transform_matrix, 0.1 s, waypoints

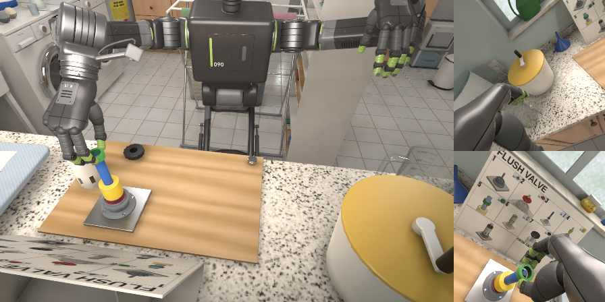R 646 -254 199, 1 2 -100, 98 -17 1, 24, tips 16 26 124, 24 65 125, 6 66 125, -10 43 56, -22 42 51. L 430 319 306, 0 0 -100, -100 0 0, 96, tips 15 12 123, 21 -106 124, 4 -106 125, -13 -107 122, -28 -104 102. Camera 1012 11 555, -73 -1 -68, -3 100 1
right matrix: 0.173 0.985 0.010 0.646 0.985 -0.173 0.016 -0.254 0.017 0.007 -1.000 0.199; gripper: 0.024; thumb: 0.016 0.026 0.124; index: 0.024 0.065 0.125; middle: 0.006 0.066 0.125; ring: -0.010 0.043 0.056; little: -0.022 0.042 0.051
left matrix: 0.000 -1.000 -0.002 0.430 -1.000 0.000 0.001 0.319 -0.001 0.002 -1.000 0.306; gripper: 0.096; thumb: 0.015 0.012 0.123; index: 0.021 -0.106 0.124; middle: 0.004 -0.106 0.125; ring: -0.013 -0.107 0.122; little: -0.028 -0.104 0.102

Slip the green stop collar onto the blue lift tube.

right matrix: 0.174 0.985 0.003 0.646 0.985 -0.174 0.015 -0.254 0.015 0.001 -1.000 0.191; gripper: 0.010; thumb: 0.017 0.043 0.120; index: 0.023 0.057 0.123; middle: 0.006 0.057 0.122; ring: -0.010 0.042 0.056; little: -0.021 0.042 0.050
left matrix: 0.000 -1.000 -0.001 0.430 -1.000 0.000 0.001 0.319 -0.001 0.001 -1.000 0.306
